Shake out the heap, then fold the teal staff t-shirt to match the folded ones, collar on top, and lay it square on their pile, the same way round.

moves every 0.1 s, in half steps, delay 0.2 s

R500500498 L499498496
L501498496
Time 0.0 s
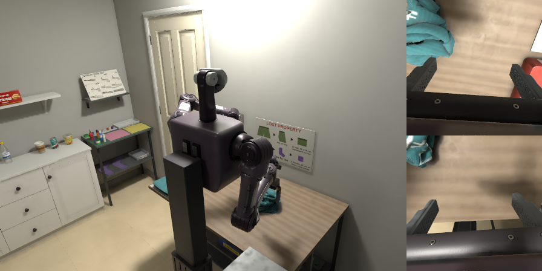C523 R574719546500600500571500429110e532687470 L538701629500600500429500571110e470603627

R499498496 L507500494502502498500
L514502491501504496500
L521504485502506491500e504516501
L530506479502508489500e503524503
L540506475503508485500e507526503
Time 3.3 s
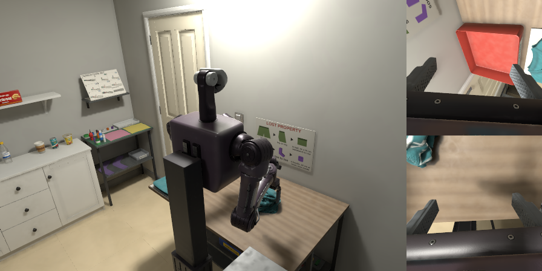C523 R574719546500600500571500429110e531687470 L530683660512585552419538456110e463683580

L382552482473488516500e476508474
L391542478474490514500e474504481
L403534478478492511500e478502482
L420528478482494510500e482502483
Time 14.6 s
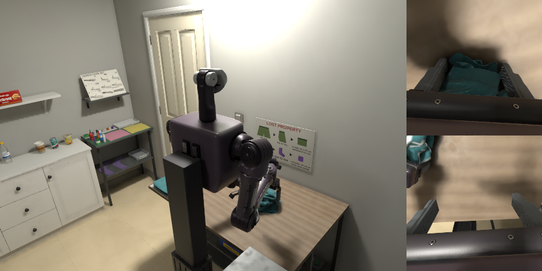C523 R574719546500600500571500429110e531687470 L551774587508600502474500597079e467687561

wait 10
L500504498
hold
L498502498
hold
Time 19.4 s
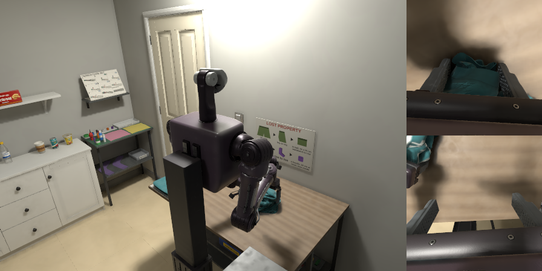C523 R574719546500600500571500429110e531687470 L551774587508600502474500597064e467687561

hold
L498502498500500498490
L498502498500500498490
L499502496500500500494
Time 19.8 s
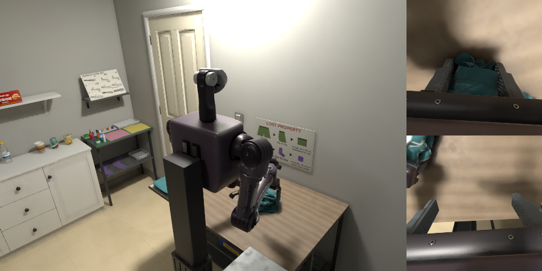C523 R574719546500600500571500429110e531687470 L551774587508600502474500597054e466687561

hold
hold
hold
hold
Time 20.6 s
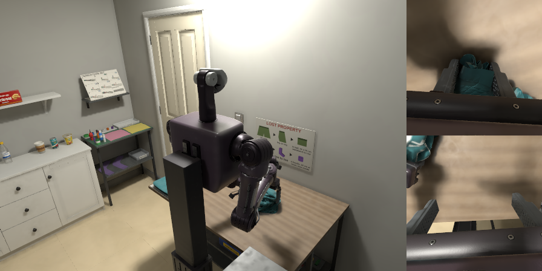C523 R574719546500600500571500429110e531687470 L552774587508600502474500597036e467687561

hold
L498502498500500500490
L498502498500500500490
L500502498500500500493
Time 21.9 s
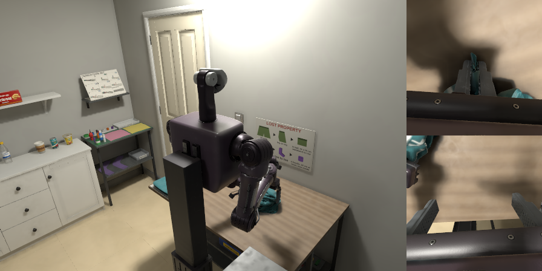C523 R574719546500600500571500429110e531687470 L551774588508600502474500597009e466687561

hold
hold
hold
L500500500
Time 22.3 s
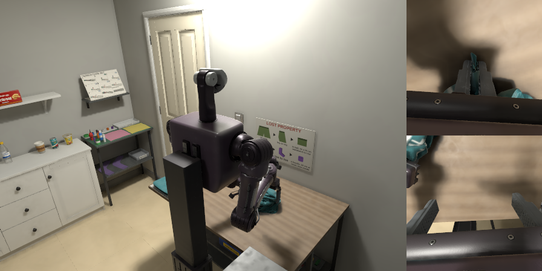C523 R574719546500600500571500429110e531687470 L551774588508600502474500597009e466687561

Le499496525
Le499494543
Le502492547
Le506488546
Le508486547
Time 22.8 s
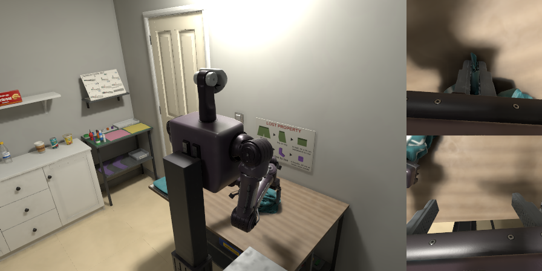C523 R574719546500600500571500429110e531687470 L551774588508600502474500597009e466686568

Le510484549
Le513484550
L502498498e515480550
Le516478548
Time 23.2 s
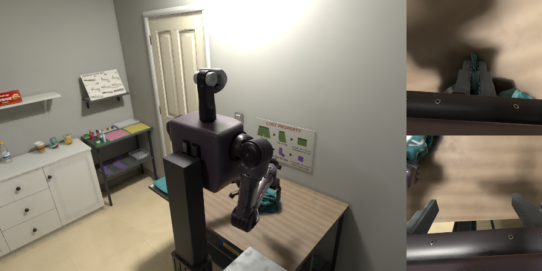C523 R574719546500600500571500429110e531687470 L551774588508600502474500597009e468683579

Le518476547
Le522474546
L500494500502502500500e516478537
L498486500502504498500e503486522
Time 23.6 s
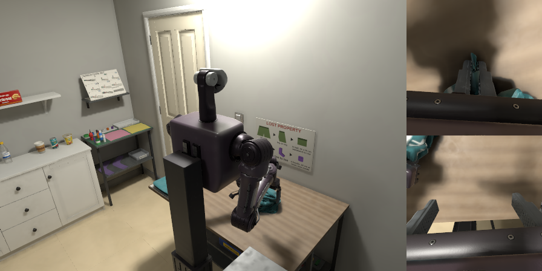C523 R574719546500600500571500429110e531687470 L552774587509600502474500597009e472678589

L502464502503510495500
L507440505509518492500
L512420508510524488500
L512408510511528485500
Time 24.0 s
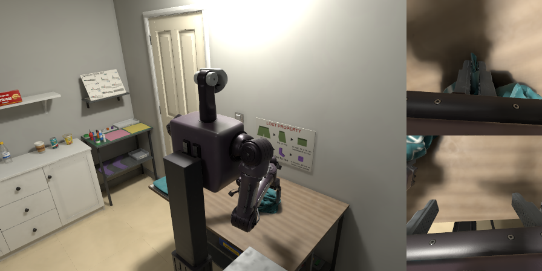C523 R574719546500600500571500429110e531687470 L552766588513599505482497598009e469675594

L515402511512530487500
L515400511512530487500
L517400511513530485500
L516402509513532485500
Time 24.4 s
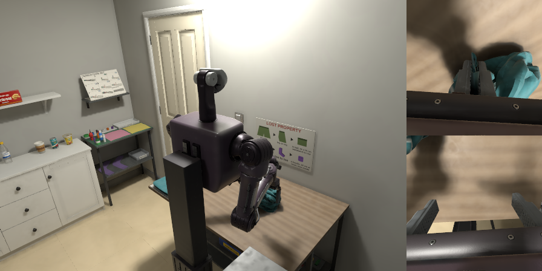C523 R574719546500600500571500429110e531687470 L556745591525596509503490599009e463670601

L516404509513532485500e491468533
L517404511514530487500e495466534
L515406513516528486500e499462533
L517408515520526488500e500464531
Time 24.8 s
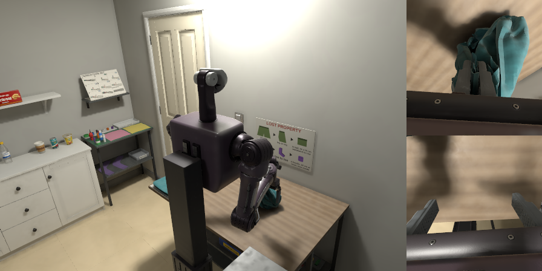C523 R574719546500600500571500429110e531687470 L559723594538592512524478595009e460663608

L517410515524524489500e505468525
L517412515526522488500
L518414517526522488500
L518414519526522486500
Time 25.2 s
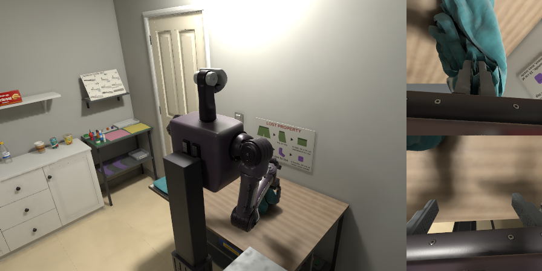C523 R574719546500600500571500429110e531687470 L563703598549585519538460583009e460656613

L520414518526520486500
L518414519526520488500
L518414519526522488500
L520414518528522486500
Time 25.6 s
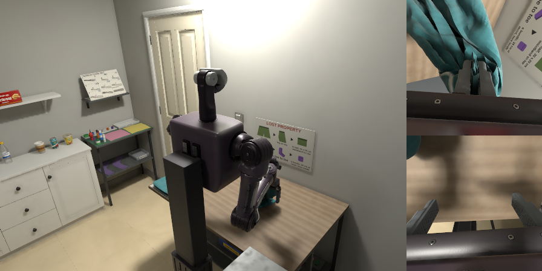C523 R574719546500600500571500429110e531687470 L567685602560576526546441567009e460650617

L518414519528522486500
L518414517526522486500
L515414515526522488500
L515410513526522488500
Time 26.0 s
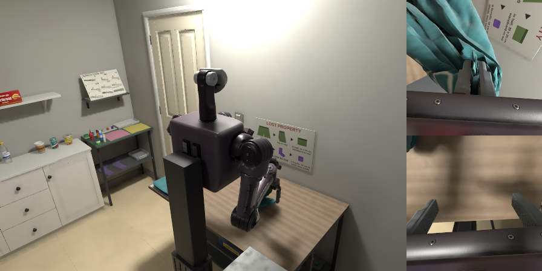C523 R574719546500600500571500429110e531687470 L572666607572564529549425545009e458644620

L515408511526522486500
L514406509526522486500
L512402510528518488500
L510402510530514489500
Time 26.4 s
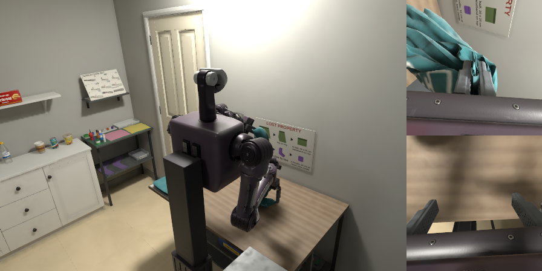C523 R574719546500600500571500429110e531687470 L575646611582551527547414521009e455638622

L508400510533510493500e517464513
L508398510533506493500e521460514
L508396509533506493500
L508392507533508493500
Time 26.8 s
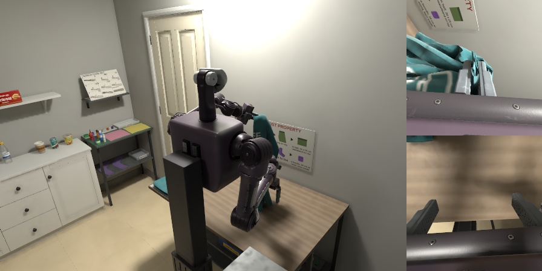C523 R574719546500600500571500429110e531687470 L577624614587538531542409495009e458630625

L506390507533506493500
L506390509535506493500
L506390507535506493500
L503386505533506493500
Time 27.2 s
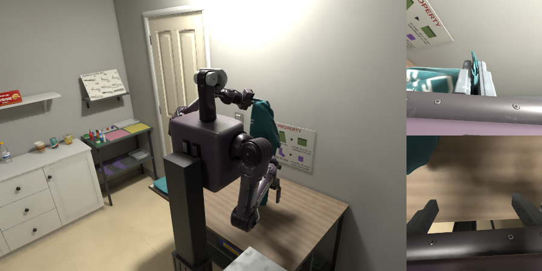C523 R574719546500600500571500429110e531687470 L579600617590525535536412470009e463622627

L503392503531508493500
L502404502529506494500
L502424500523504493500
L502448498516504497500
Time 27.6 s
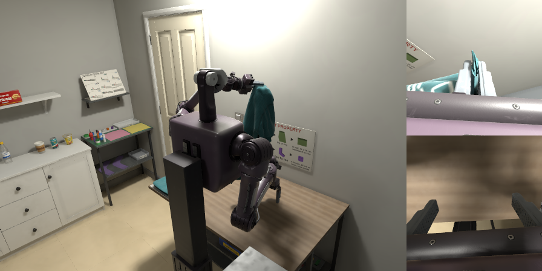C523 R574719546500600500571500429110e531687470 L579577619593513535531420448009e467614627

L500472498508502498500
L499488496
hold
hold
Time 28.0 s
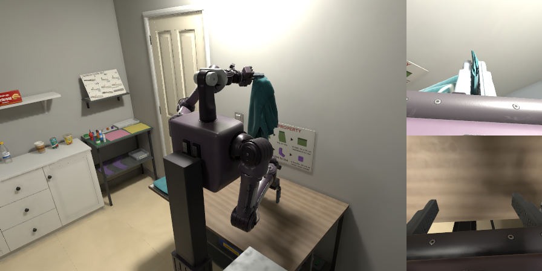C523 R574719546500600500571500429110e531687470 L580570619594509534528424442009e468612627

hold
hold
L499498494
hold
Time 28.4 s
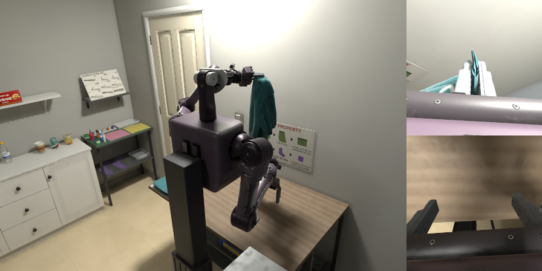C523 R574719546500600500571500429110e531687470 L580570619594509534528424442009e468612627

hold
hold
hold
hold
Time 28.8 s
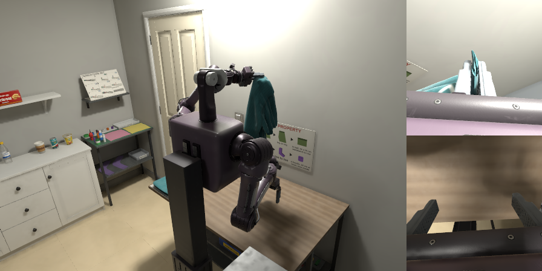C523 R574719546500600500571500429110e531687470 L580570619594509534528424442009e468611627

hold
hold
hold
hold
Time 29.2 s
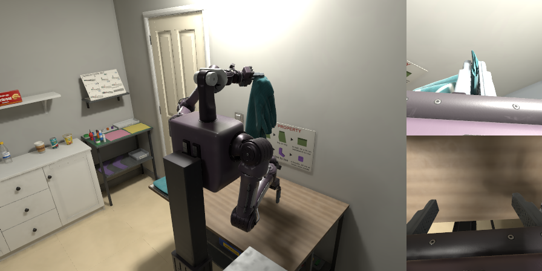C523 R574719546500600500571500429110e531687470 L580570619594509534528424442009e468611627

hold
hold
hold
hold
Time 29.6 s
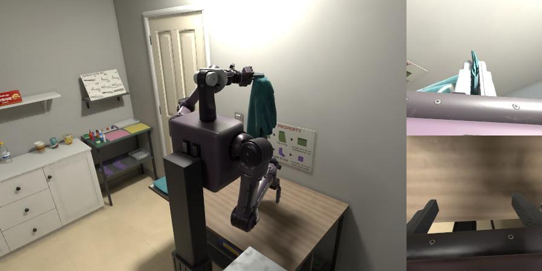C523 R574719546500600500571500429110e531687470 L580570619594509534528424442009e468611627

hold
hold
hold
hold
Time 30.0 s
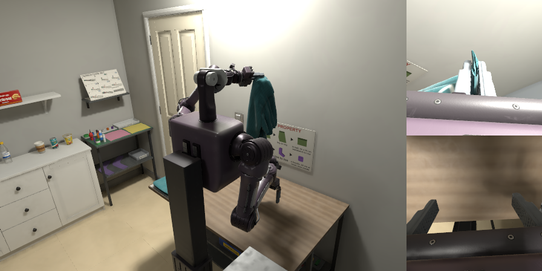C523 R574719546500600500571500429110e531687470 L580570619594509534528424442009e468611627

hold
hold
hold
hold
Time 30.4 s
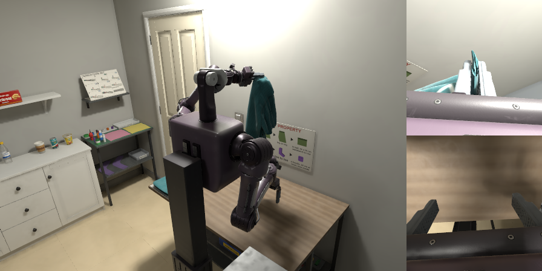C523 R574719546500600500571500429110e531687470 L580570619594509534528424442009e468611627

hold
hold
hold
hold
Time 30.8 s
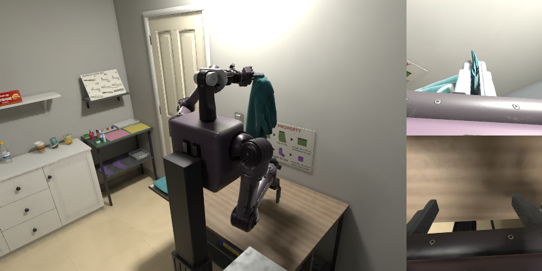C523 R574719546500600500571500429110e531687470 L580570619594509534528424442009e468611627

hold
hold
hold
hold
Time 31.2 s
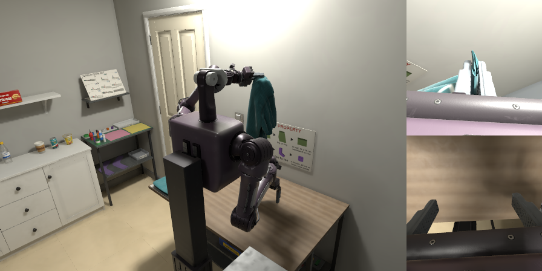C523 R574719546500600500571500429110e531687470 L580570619594509534528424442009e468611627

hold
hold
hold
hold
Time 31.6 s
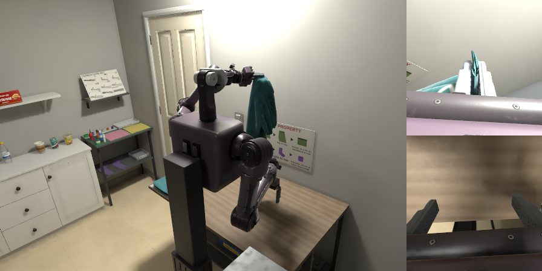C523 R574719546500600500571500429110e531687470 L580570619594509534528424442009e468611627

hold
hold
hold
hold
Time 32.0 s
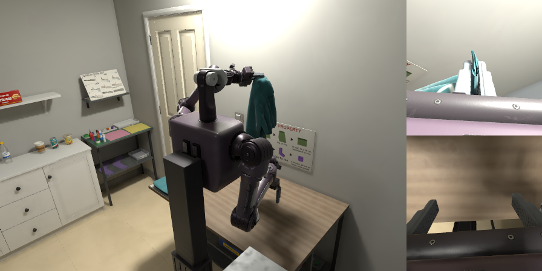C523 R574719546500600500571500429110e531687470 L580570619594509534528424442009e468611627

hold
hold
hold
hold
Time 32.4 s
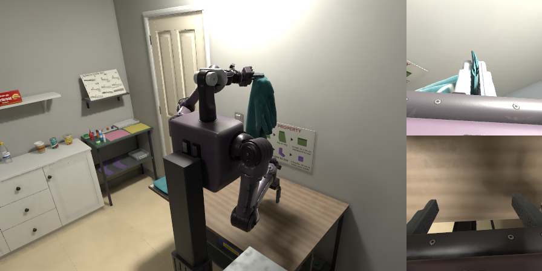C523 R574719546500600500571500429110e531687470 L580570619594509534528424442009e468611627

hold
hold
hold
hold
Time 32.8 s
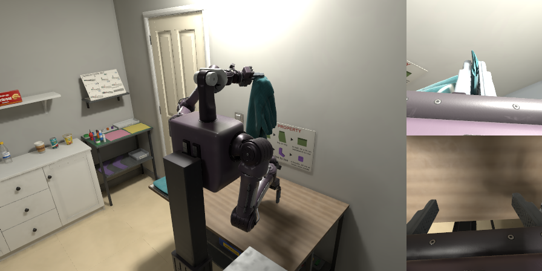C523 R574719546500600500571500429110e531687470 L580570619594509534528424442009e468611627

hold
hold
hold
hold
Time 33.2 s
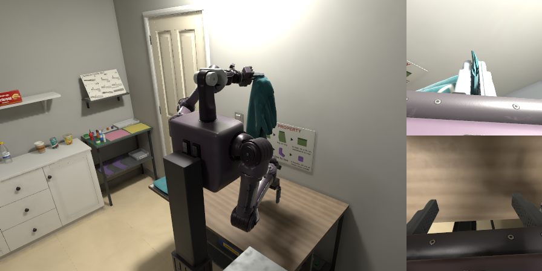C523 R574719546500600500571500429110e531687470 L580570619594509534528424442009e468611627

hold
hold
hold
hold
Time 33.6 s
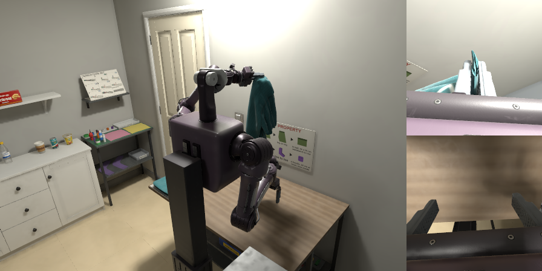C523 R574719546500600500571500429110e531687470 L580570619594509534528424442009e468611627

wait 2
L501448494
L501422494
L500522492
L501646494
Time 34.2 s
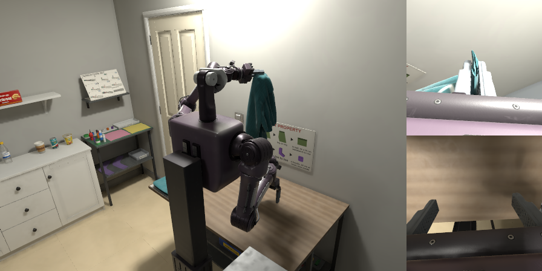C523 R574719546500600500571500429110e531687470 L580561619594509534528424442009e472606627

L498662498
L494584499
L495476497
L503368493e563418507
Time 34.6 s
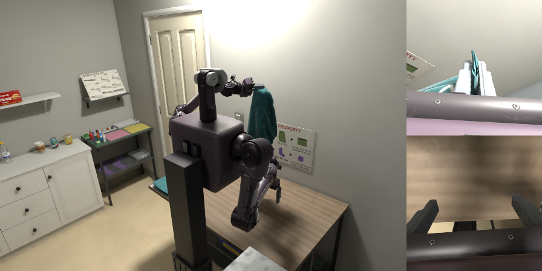C523 R574719546500600500571500429110e531687470 L580587619594508534528423442009e460622627

L506322489
L501446487
L499616494
L493664504
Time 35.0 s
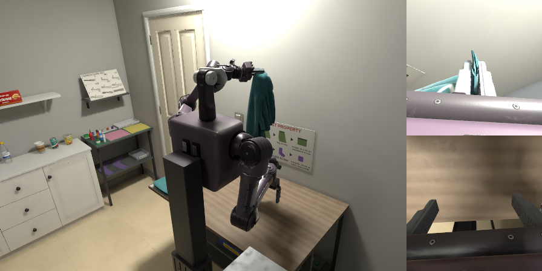C523 R574719545500600500571500429110e531686470 L581565618594509534529424442009e471608627

L491594504
L494492499
L503380493
L505318487
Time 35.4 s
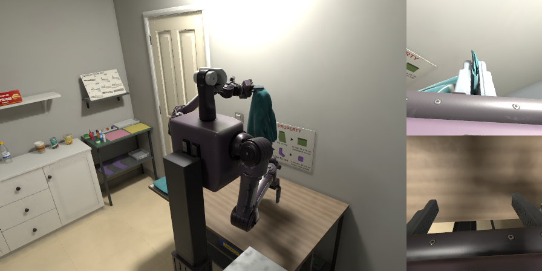C523 R573719547500600500571500429110e531686470 L579585620594508534528423442009e461621627

L505430485
L501602494
L493668506e410608499
L487604507
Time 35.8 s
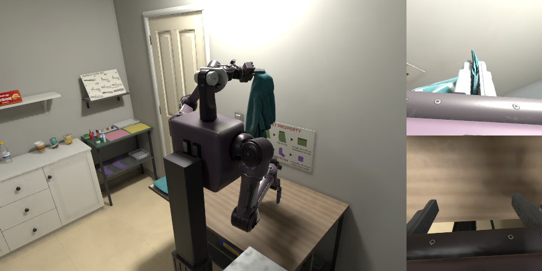C523 R574719545500600500571500429110e531686470 L581574617593509535529424442009e467615627

L492508500
L500418492
L505382487
L505424487
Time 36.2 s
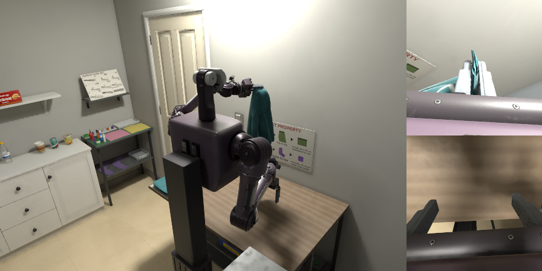C523 R573719547500600500571500429110e531686470 L579579620594508534528423442009e464618627

L501476494
hold
hold
hold
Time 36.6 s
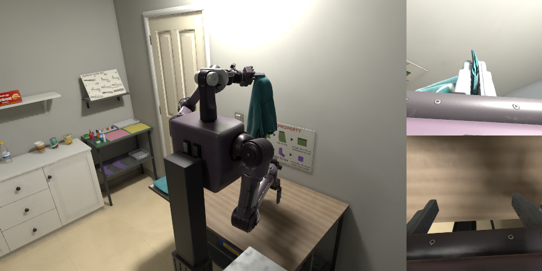C523 R574719546500600500571500429110e531686470 L580570618594509534528424442009e469612627

hold
hold
L502498491
L502498491
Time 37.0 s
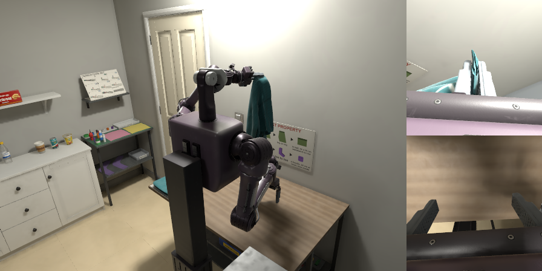C523 R574719546500600500571500429110e531686470 L580570619594509534528424442009e469612627

hold
L501496496
hold
L499498494
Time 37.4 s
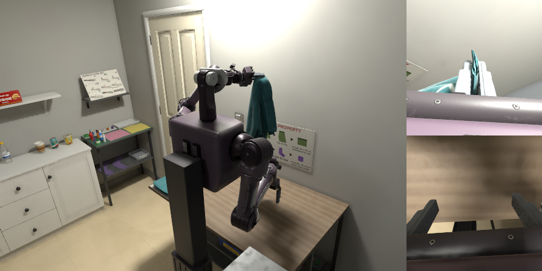C523 R574719546500600500571500429110e531686470 L580570619594509534528424442009e469612627

hold
hold
hold
hold
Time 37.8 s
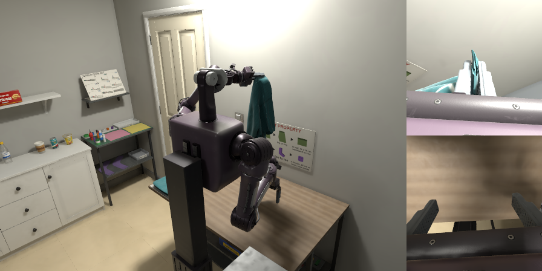C523 R574719546500600500571500429110e531686470 L580570618594509534528424442009e469612627

hold
hold
hold
hold
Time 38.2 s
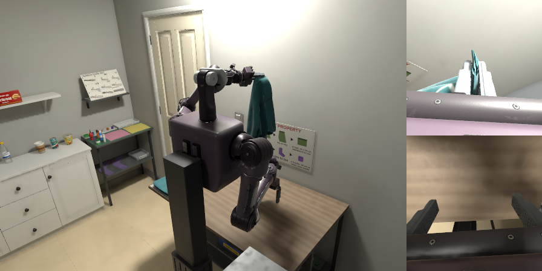C523 R574719546500600500571500429110e531686470 L580570618594509534528424442009e469612627

hold
hold
hold
R505498497502498498500
